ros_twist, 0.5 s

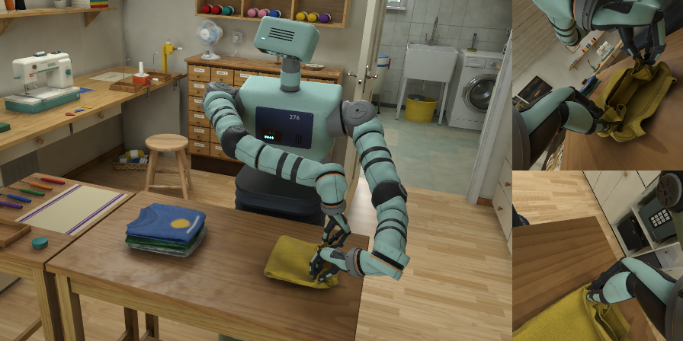R 418 203 36, 12 -39 -91, -27 87 -41, 0, tips 12 32 106, 18 41 105, 3 42 105. L 560 198 37, -14 -38 -92, 33 85 -40, 0, tips 13 -30 106, 18 -43 106, 3 -41 107. Base. Camera 1459 247 689, -89 -22 -40, -26 96 5

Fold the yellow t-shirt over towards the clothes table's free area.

right_twist: {linear: {x: -0.001, y: 0.001, z: 0.003}, angular: {x: 0.00, y: 0.00, z: 0.00}}
right_gripper: {position: 0.006}
right_thumb: {thumb_x: -0.003, thumb_y: -0.052, thumb_z: 0.012}
right_index: {index_x: 0.005, index_y: 0.054, index_z: 0.014}
right_middle: {middle_x: -0.002, middle_y: 0.039, middle_z: 0.006}
left_twist: {linear: {x: 0.005, y: 0.003, z: -0.001}, angular: {x: 0.00, y: 0.00, z: 0.02}}
left_gripper: {position: 0.007}
left_thumb: {thumb_x: -0.002, thumb_y: 0.054, thumb_z: 0.013}
left_index: {index_x: 0.003, index_y: -0.048, index_z: 0.012}
left_middle: {middle_x: -0.001, middle_y: -0.041, middle_z: 0.008}
cmd_vel: {linear: {x: 0.000, y: 0.000}, angular: {z: 0.000}}
